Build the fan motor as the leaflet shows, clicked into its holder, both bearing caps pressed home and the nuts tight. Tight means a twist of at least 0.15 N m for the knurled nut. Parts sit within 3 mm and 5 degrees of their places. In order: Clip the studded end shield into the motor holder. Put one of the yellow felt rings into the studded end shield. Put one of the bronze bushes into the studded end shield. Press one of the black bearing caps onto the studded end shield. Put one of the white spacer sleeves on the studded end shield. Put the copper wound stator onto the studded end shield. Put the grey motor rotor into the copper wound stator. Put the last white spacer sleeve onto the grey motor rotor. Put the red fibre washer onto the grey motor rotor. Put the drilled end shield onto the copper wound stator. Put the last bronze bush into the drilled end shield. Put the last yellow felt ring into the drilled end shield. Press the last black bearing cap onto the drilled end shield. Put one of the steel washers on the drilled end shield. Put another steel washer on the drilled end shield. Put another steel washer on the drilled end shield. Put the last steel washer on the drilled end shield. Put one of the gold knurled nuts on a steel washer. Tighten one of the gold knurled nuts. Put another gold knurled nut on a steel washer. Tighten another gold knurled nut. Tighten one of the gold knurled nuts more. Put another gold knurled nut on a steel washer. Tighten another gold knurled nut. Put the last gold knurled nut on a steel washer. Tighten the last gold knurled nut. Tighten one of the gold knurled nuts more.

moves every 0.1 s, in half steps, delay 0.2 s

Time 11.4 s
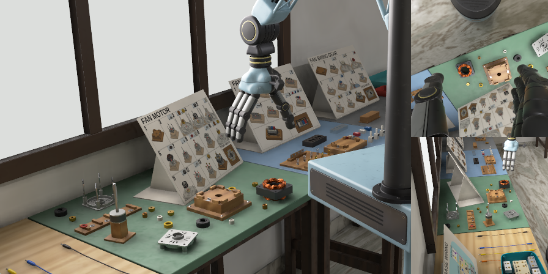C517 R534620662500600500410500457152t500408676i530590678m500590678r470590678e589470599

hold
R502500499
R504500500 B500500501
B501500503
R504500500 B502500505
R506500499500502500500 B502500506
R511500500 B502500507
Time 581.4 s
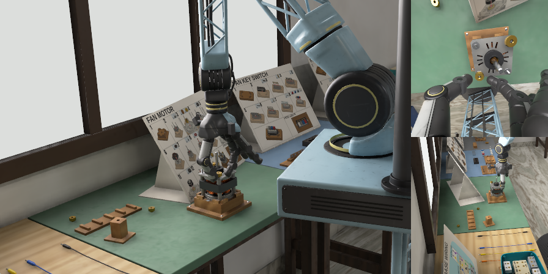C517 R504649655501600499573500568030t500473676i530625656m500526678r470622660e512480599

Rt500502500
Rt500505500m500495500
Rt500506500m500494500
Rt500506500
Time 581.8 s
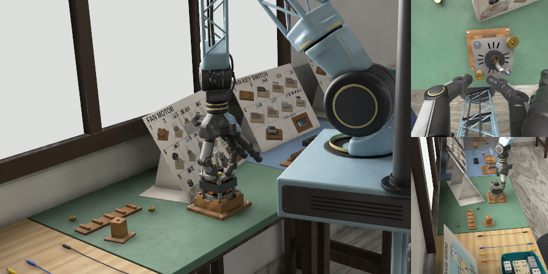C517 R504649655501600498573500568029t500474676i530625657m500526678r470625657e512480599

Rt500506500m500493499
Rt500506500m500492499
Rt500501500
Rm500491498
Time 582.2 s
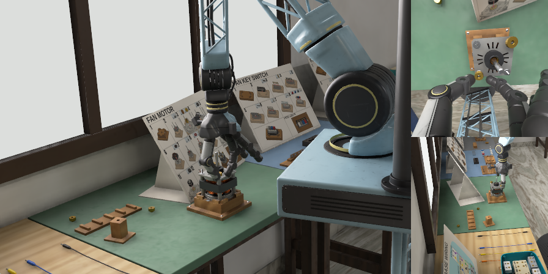C517 R504649655501600498574500568021t500480676i530625657m500525679r470625657e512480599

Rt500500499m500490498
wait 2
Rm500490498
hold
Rm500490498
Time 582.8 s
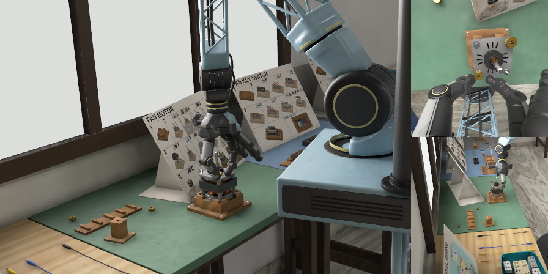C517 R504649656502600499574500568021t500479676i530625657m500523680r470625657e511480598

R483502512m500489498
hold
hold
Rm500489498
Rm500488498
hold
Rm500487497
Rm500487497
hold
Rm500487497
Rm500486497
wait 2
Rm500485497
hold
Rm500485496
Rt500504498i500499501m500486494r500499501
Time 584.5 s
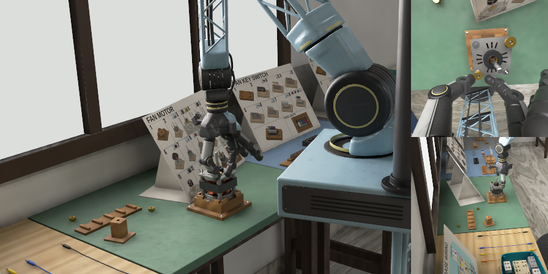C517 R504648656502600499574499568020t500479676i530625657m500522682r470625657e511480598

Rt500507497i500494505m500481492r500495505
Rt500510496i500493506m500475490r500493506
Rt500510496i500492506m500474490r500492506
Ri500492506r500491507
Ri500492506r500494504
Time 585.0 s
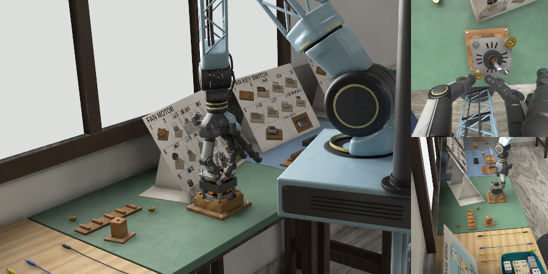C517 R504649656502600499573499568018t500480676i530618662m500522681r470616665e511480598

Rt500510497i500492505r500497502
Ri500492505
Ri500492505r500502499
Ri500492505
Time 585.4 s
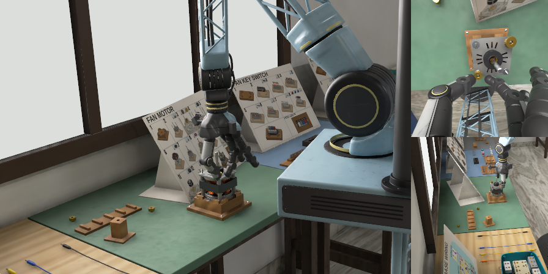C517 R504649656502600499573499568018t500480676i530608669m500522681r470606672e511480598

Ri500492504
Ri500493503
Ri500495502
Ri500497502
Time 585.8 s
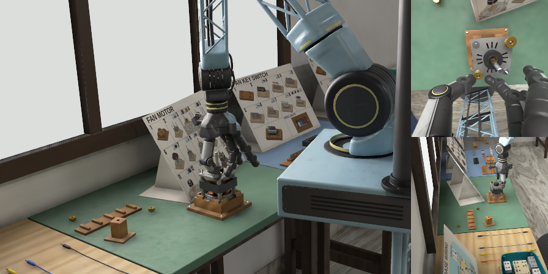C517 R504649656502600499573499568016t500481675i530597675m500520681r470608670e511480598

Ri500498501
hold
hold
R490502511501528502500
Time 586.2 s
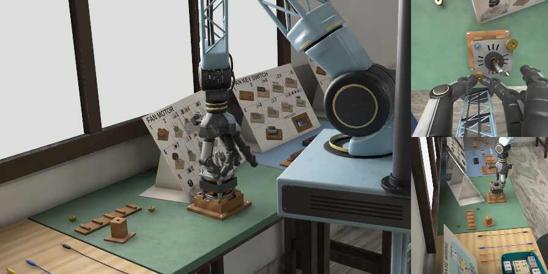C517 R503649656500600500572500569004t500484675i530595676m500511677r470608670e512480599

R489502509501566502500
R489502509500586500500
R490502511502592499500
R492502512503594501500
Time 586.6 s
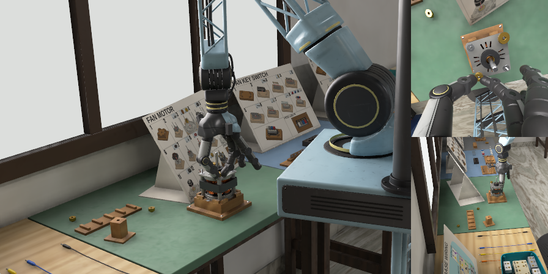C517 R503649656500600499593500537004t500483675i530595676m500511677r470608670e508481596

R496502511503594501500e455526468
R497504508500594500500e452530467
R497504508502592499500
R500502509502566499500
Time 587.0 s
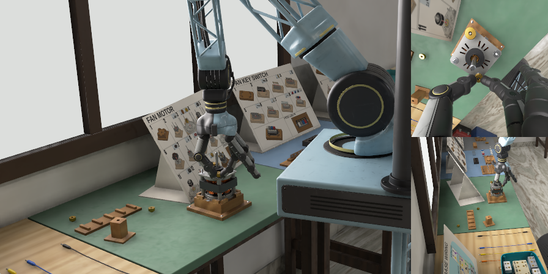C517 R502649656500600499595500470006t500482675i530595676m500512678r470608670e499486588

R501502508502530499500
hold
hold
Rt500505498m500489496
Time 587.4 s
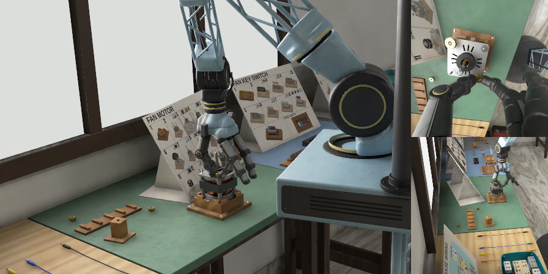C517 R502649656500600500583500444006t500483675i530595676m500512678r470608670e496488585

Rt500501499m500497499
Rt500499500m500501500
hold
Rt500499500
Rt500498500m500500499
Rt500496500m500502499
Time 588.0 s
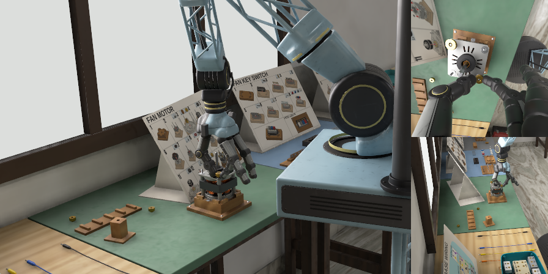C517 R502649657500600500583500444011t500481675i530595676m500515679r470608670e496488585

Rt500490501i500512494m500509499r500507495
Rt500487501i500520489m500512499r500511491
Rt500487501i500520488m500508500r500511491
Rt500489501i500516489m500503500r500509493
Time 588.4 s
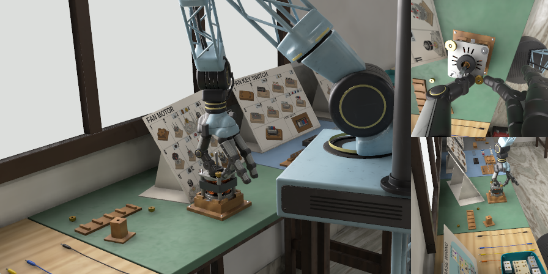C517 R502649657500600500583500444024t500475675i530606671m500523678r470613666e496488586

Rt500492501i500511491r500507494
Rt500494501i500507494
Ri500503497
Rt500497501i500505496r500502499
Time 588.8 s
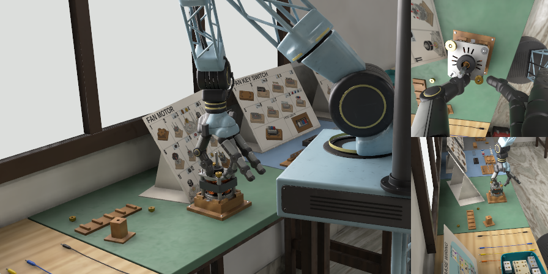C517 R502649657500600500583500444036t500467675i530621661m500526678r470623658e496488586

Rt500499502
Ri500503497
Rt500500501
Rt500501501r500502498
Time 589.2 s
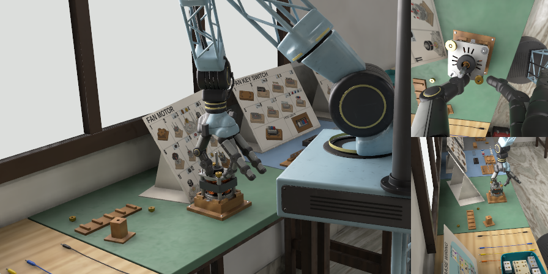C517 R502648657500600500583501444036t500467676i530624657m500526678r470624658e496488586

Rr500502498
R500504500t500502500
Rt500502500
Rt500502500r500503497
Rt500502500
Rt500503500
hold
Rt500503499
Rt500504499
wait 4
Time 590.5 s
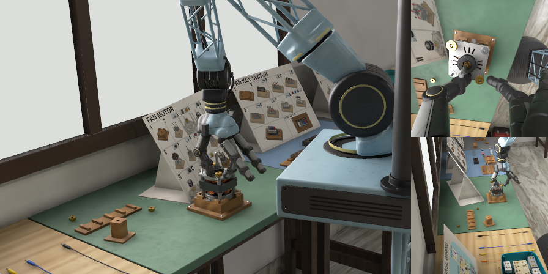C517 R502648657499600501583501444032t500470676i530625657m500526678r470622659e496488586

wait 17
Rt500501500
R502504499497492499500
R502504499497458499500
R500504500500426500500
R499504498500412500500
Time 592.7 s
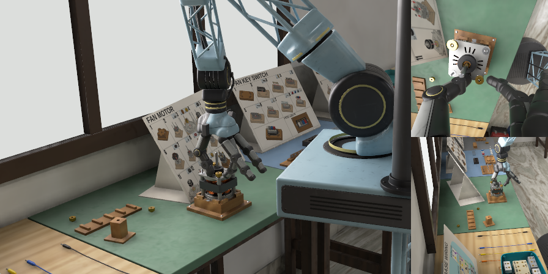C517 R502649657499600500593501463031t500472675i530625657m500526678r470622659e498487587

R499502498499410498500
R499502498499410498500
R500500500500410500500
R503500501500410500500
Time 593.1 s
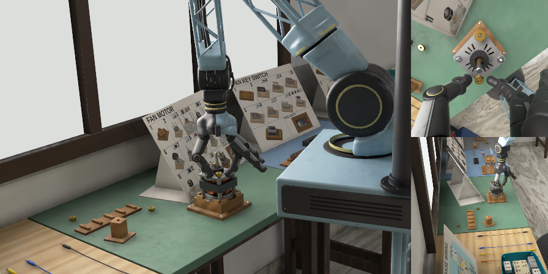C517 R502649657500600500598500522031t500472676i530625657m500526678r470622659e505483594

R498498505500422500500t500501500m500498500
R492498512501454502500
hold
hold
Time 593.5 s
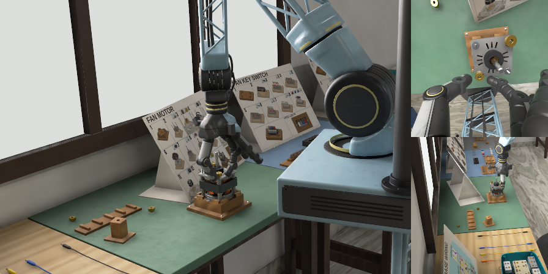C517 R504649655501600499573500568031t500472676i530625657m500526678r470622659e512480599

hold
Rt500502500m500498500r500502498
R487500515t500505500m500496500
hold
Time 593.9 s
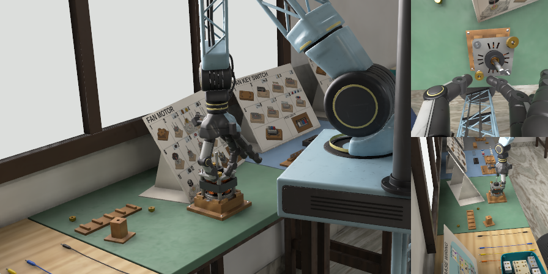C517 R504649655501600498573501568030t500473676i530625657m500525678r470622659e511480599

Rt500504500m500495500
Rt500504500m500495500
Rt500504500m500499500
Rt500504500m500500499
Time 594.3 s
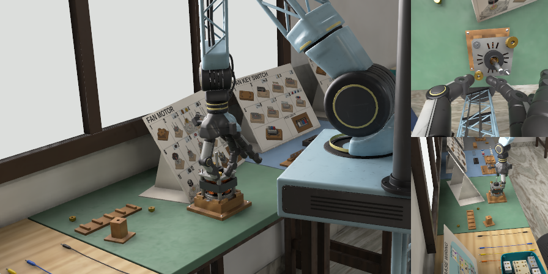C517 R504649656501600498573500568023t500478676i530625657m500524678r470621660e511480599

Rt500501500m500497499
Rt500503499i500497502m500491498r500502498
Rt500506497i500493506m500486496r500498502
Rt500508497i500492506m500483495r500494505
Ri500492506r500492506
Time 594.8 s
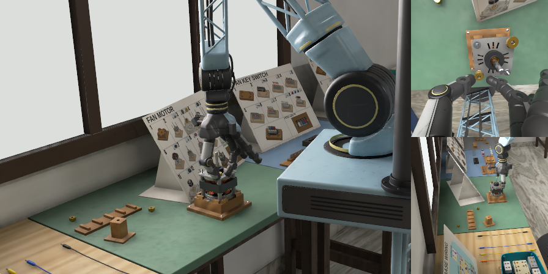C517 R504649655501600498573500568021t500480676i530622659m500525678r470621661e511480599

Ri500492506r500492506
Ri500492505r500494504
Ri500492505r500493504
Ri500492505r500494504
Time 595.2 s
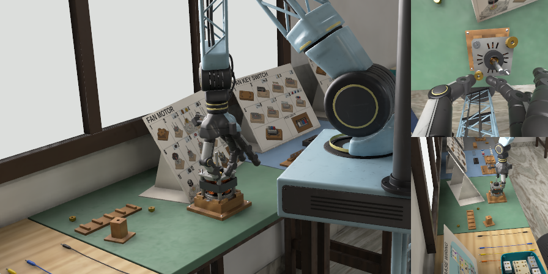C517 R504649656501600499573500568020t500481675i530613666m500524678r470612667e511480598

Ri500492505r500493504
Ri500492504r500494504
Ri500492504r500496502
Ri500493503r500497501
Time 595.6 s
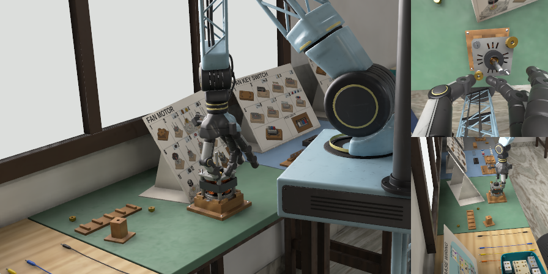C517 R504649656501600499573500568020t500481675i530603672m500524678r470604672e511480598

Rr500499500
Rr500497501
Ri500499501r500496502
Rr500496502
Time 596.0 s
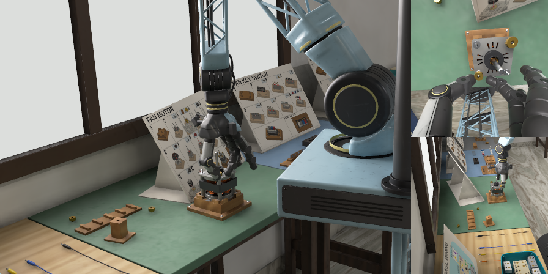C517 R504649656501600499573500568020t500481675i530595676m500524678r470600674e511480598

Rr500496501
hold
Rr500499500
hold
hold
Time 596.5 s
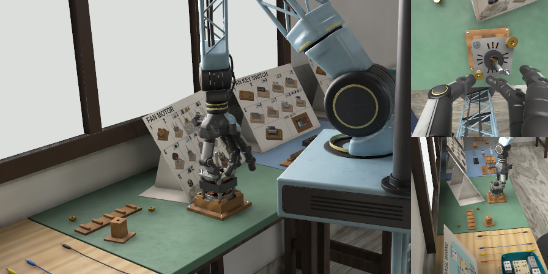C517 R504649656501600499573500568020t500481675i530594676m500524678r470595676e511480598

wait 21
R484500514502508504500
R484500514503542503500
R486500513503574503500m500483494
R490500511503588503500t500508497m500483494
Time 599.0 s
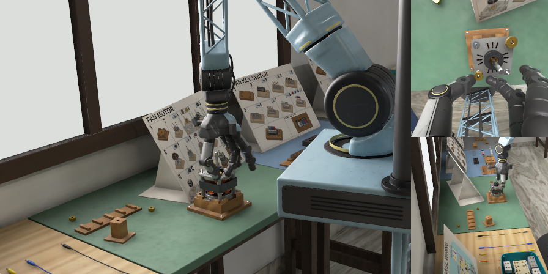C517 R504649656501600498578500563021t500480675i530594676m500524678r470595676e509481597

R496500506502592504500m500482494
R500500500501592502500
R500500500501592502500t500508497m500486495
R501500506503592501500t500509497m500489496
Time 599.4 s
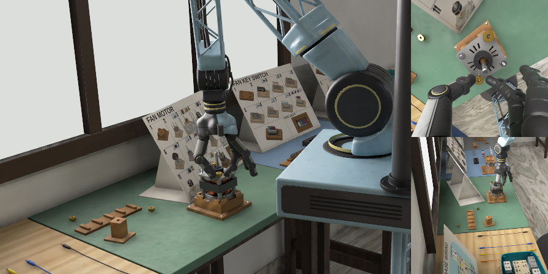C517 R502649657500600499600500503015t500481675i530594676m500519677r470595676e502485591

R502504510502582499500m500492498e459528473
R503502507500548500500e472520482
Rm500491497e489510494
Rt500507498
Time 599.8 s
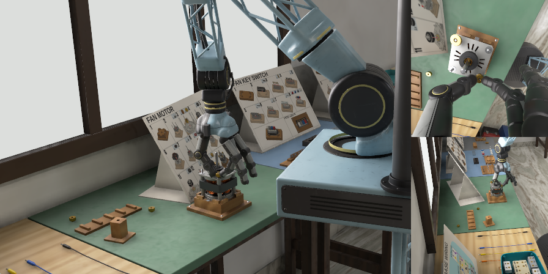C517 R502649657500600500584500446008t500483674i530594676m500515676r470595676e495488586

Rm500490497
hold
Rt500505499m500493498
Rt500500499i500504498m500499500r500504498
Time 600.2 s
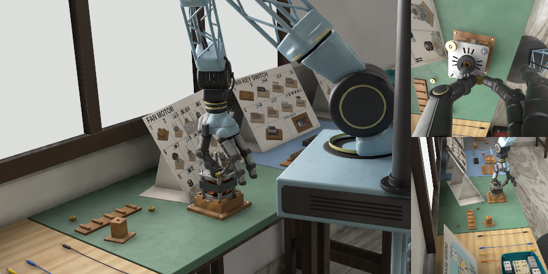C517 R502649657499600500583501444008t500483675i530594676m500515676r470595676e495489586

R498504496t500498500i500506497m500501500r500506498
Rt500497500i500509495m500503500r500509496
R499502498t500496500i500510495m500504500r500509495
Rt500496500i500508496m500503500r500507496
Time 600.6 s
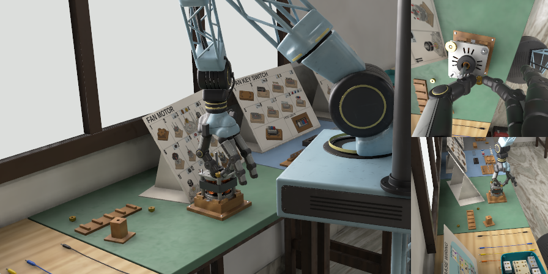C517 R502649657499600500583501444013t500481675i530599674m500517677r470600674e495489585

Rt500494501i500511493m500505501r500511493
Rt500493501i500513491r500513491
Rt500492502i500513490m500504501r500513491
Rt500492502i500510493r500510492
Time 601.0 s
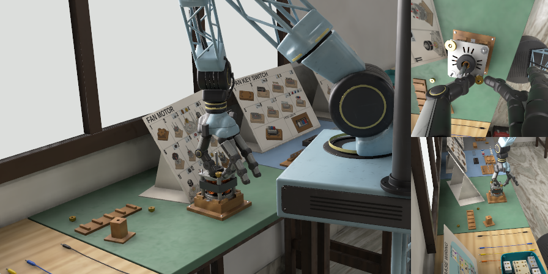C517 R502649657499600500583501444021t500478674i530611667m500522677r470611667e495489585

R501502502500490500500t500493502i500506495r500506495
R499502503500456500500
R498502501499424498500t500494502i500502498r500502498
R500502500499410498500
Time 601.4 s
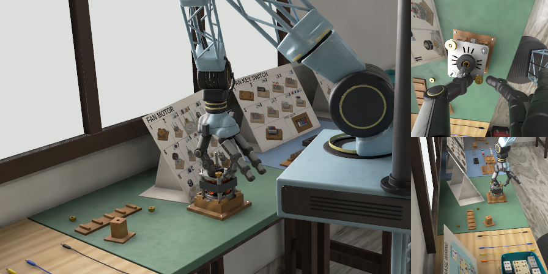C517 R502649657499600500590501456029t500472675i530623658m500525678r470623658e497487587

R499504498500408500500
R499504498500410500500t500498501
R501500502500410500500t500503499
R500498500500410500500t500504499
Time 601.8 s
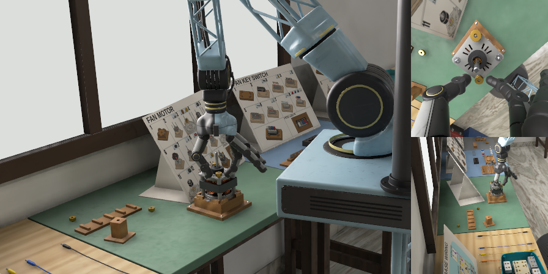C517 R502649657500600500599500514033t500469677i530625657m500525678r470624657e505483593

R496498506500422500500
R492498512501454502500
hold
R487498515503496503500
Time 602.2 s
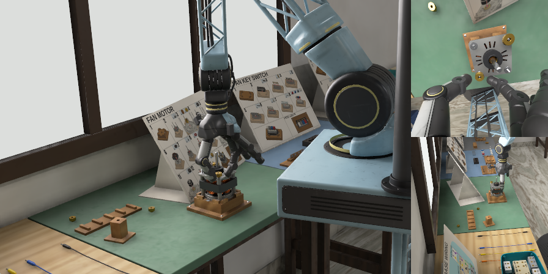C517 R504649655501600498575500567031t500472676i530625657m500526678r470624657e511481598

hold
hold
Rt500501500
Rt500505500m500496500
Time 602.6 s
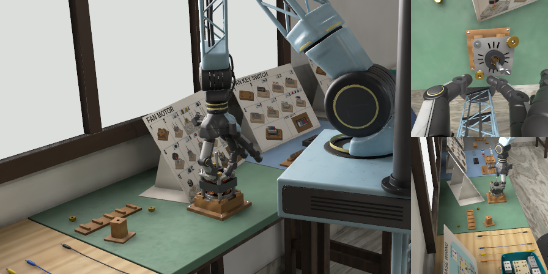C517 R504649655501600498573500568031t500472676i530625657m500526678r470624657e511481598

Rm500495500
Rt500505500m500495500
Rt500505500m500494500
Rt500505500m500493499
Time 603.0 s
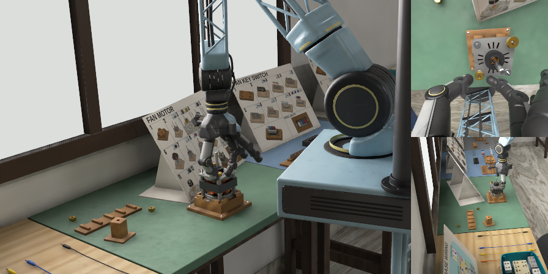C517 R504649655501600498573500568026t500476676i530625657m500525679r470624657e511481598

Rt500505500m500493499
Rt500505500m500492499
Rt500500499
Rm500491499
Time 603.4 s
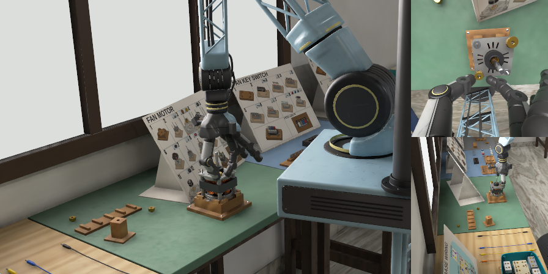C517 R504649655501600498573500568021t500481676i530625657m500525680r470624657e511481598

Rt500500499m500490498
hold
R484502514t500500501m500490498
Rt500500501
Rt500501500
Rt500501499m500490498
hold
Rm500489498
R484502514t500502499m500493497
